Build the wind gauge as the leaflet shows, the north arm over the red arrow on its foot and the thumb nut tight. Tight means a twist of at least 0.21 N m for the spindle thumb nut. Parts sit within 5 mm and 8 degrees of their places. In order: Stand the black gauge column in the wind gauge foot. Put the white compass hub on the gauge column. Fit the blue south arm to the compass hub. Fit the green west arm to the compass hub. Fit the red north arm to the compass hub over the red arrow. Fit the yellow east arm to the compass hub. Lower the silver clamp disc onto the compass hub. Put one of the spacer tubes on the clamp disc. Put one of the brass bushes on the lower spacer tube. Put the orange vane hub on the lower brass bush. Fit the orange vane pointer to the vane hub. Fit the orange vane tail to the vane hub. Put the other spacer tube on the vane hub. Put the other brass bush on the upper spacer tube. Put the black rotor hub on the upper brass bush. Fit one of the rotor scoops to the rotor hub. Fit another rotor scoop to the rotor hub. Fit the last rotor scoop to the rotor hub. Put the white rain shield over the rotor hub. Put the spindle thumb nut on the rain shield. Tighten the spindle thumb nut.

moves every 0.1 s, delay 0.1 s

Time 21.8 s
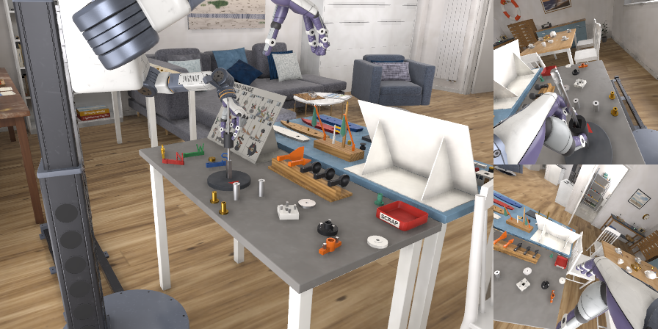C522 R527523479495599513594500534096t515488623i521606624m504606625r487607622l472604602e454509409 L486609594476592468420500560018t515476624i516430625m506455562r490458556l478459551e404570654

L499521500
L499510500
L500504500
hold
hold
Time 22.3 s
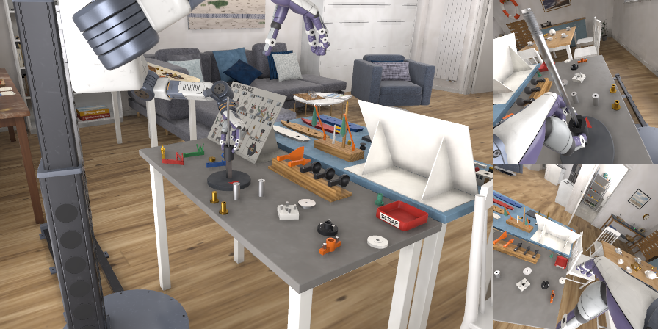C522 R527523479495599513594500534096t515488623i521606624m504606625r487607622l472604602e454509409 L486618594476592468420500560018t515476624i516430625m506455562r490458556l478459551e402573651

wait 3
L499500501
hold
L499501501
L499502501
L500503501
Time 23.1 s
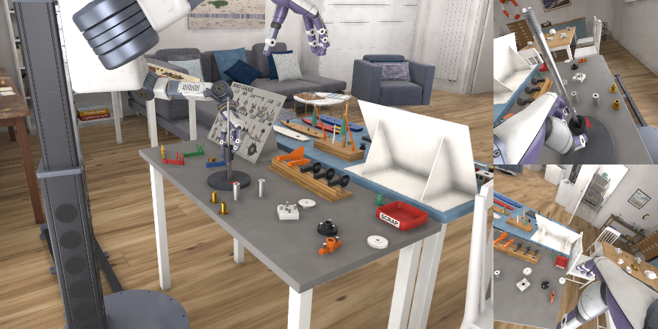C522 R527523479495599513594500534096t515488623i521606624m504606625r487607622l472604602e454509409 L486619595476592468420500560018t515476624i516430625m506455562r490458556l478459551e402573651

L500503500
L500504500
L500505500
hold
hold
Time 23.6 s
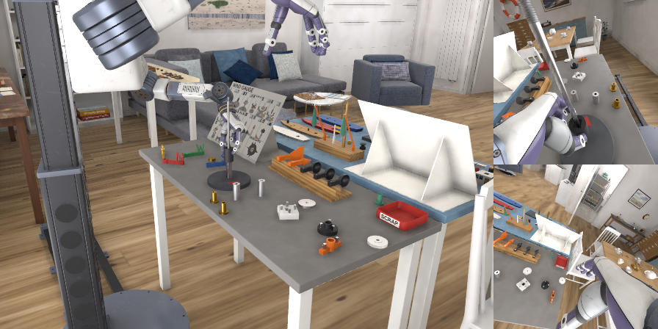C522 R527523479495599513594500534096t515488623i521606624m504606625r487607622l472604602e454509409 L486620595476592468420500560018t515476624i516430625m506455562r490458556l478459551e402573651

hold
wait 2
L500512500
L500525500
L500533499
L500533500
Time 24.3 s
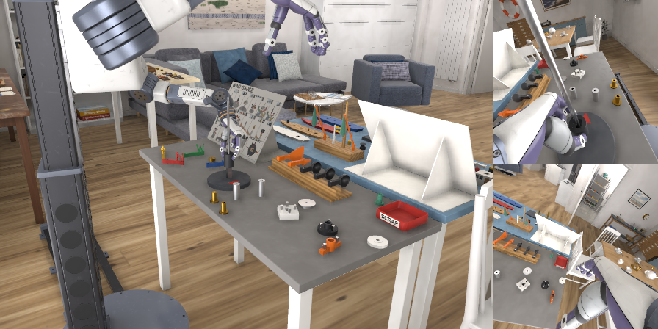C522 R527523479495599513594500534096t515488623i521606624m504606625r487607622l472604602e454509409 L486627595476592468420500560018t516476624i516430625m506455562r490458556l478459551e402574649

L500527500
L500517500
L500508500
hold
hold
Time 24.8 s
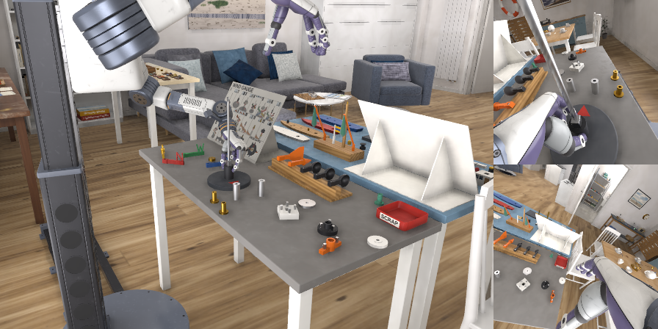C522 R527522479495599513594500534096t515488623i521606624m504606625r487607622l472604602e454509409 L486637595476592468420500560018t516476624i516430625m506455562r490458556l478459551e403577645

Lt501488497i501512497
Lt500496499i500504499
Lt500501500i500499500
Lt500503500i500497500
Lt500505500i500495500
Lt500511500i500490500m500501505r500500503l500500503
Lt500508500i500493500m500502507r500501504l500501503
Lm500502507r500502507l501502506
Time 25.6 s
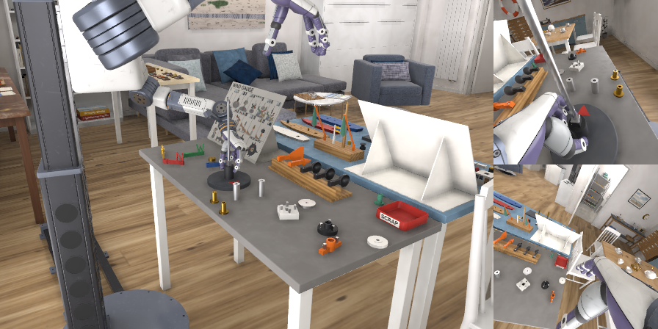C522 R527523479495599513594500534096t515488623i521606624m504606625r487607622l472604602e454509409 L486637595476592468420500560031t515484624i515421625m506456565r490458558l478459553e402577645

Lm500500506
Lm500500505r500501505l500500503
L500498500r500500502l500500502
L502489501r500500502l500500502
L504480505
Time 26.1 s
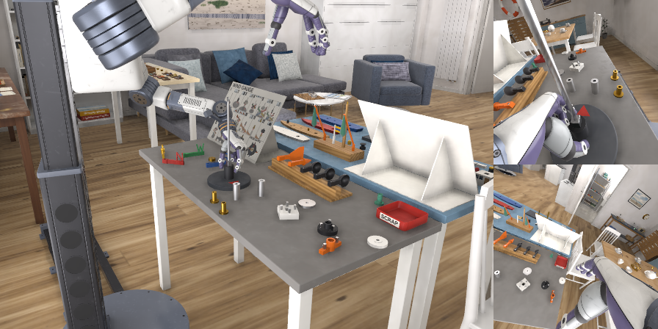C522 R527523479495599513594500534096t515488623i521606624m504606625r487607622l472604602e454509409 L486637595476592468420500560034t515487624i515420625m506457574r490460565l479461558e402577645

L512479516
L519484526
L519490525
L514493517500500500500
L507496509
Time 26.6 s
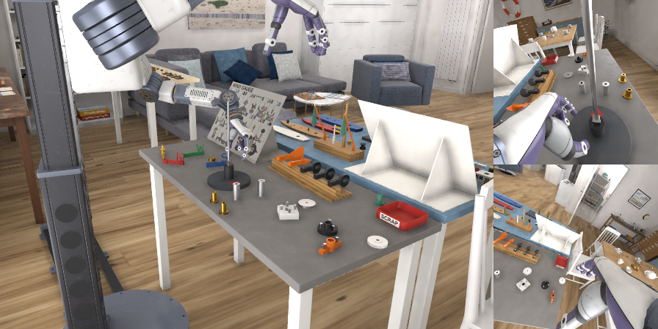C522 R527523479495599513594500534096t515488623i521606624m504606625r487607622l472604602e454509409 L493628604476592468420500560034t515487624i515420625m506457574r490460566l479461559e407574649

hold
hold
hold
hold
L500487500t500510500i500490500
